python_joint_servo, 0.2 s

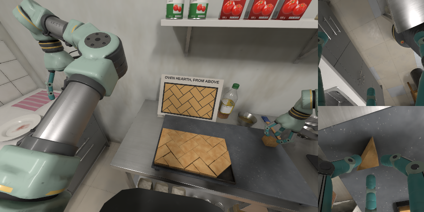R joints 84 54 -86 53 -125 105 15, 560 -536 130, 0 0 -100, -64 77 0, 37, tips 0 -27 147, 23 13 147, -23 13 147. L joints 112 -10 84 80 -64 -129 63, 485 433 380, 0 0 -100, 0 -100 0, 142, tips 0 82 147, 71 -41 147, -71 -41 147. Torso joints 480. Base. Camera 113 10 627, 77 11 -63, 14 -99 0
right.servo_j([1.472, 0.947, -1.504, 0.916, -2.190, 1.836, 0.267])
right.gripper.move(0.037)
right.move_thumb(0.000, -0.027, 0.147)
right.move_index(0.023, 0.013, 0.147)
right.move_middle(-0.023, 0.013, 0.147)
left.servo_j([1.958, -0.169, 1.465, 1.398, -1.112, -2.253, 1.091])
left.gripper.move(0.142)
left.move_thumb(0.000, 0.082, 0.147)
left.move_index(0.071, -0.041, 0.147)
left.move_middle(-0.071, -0.041, 0.147)
torso.move(0.480)
base.move(0.000, 0.000, 0.000)

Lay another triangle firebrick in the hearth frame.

right.servo_j([1.460, 0.942, -1.501, 0.907, -2.184, 1.823, 0.260])
base.move(0.000, 0.000, -0.001)
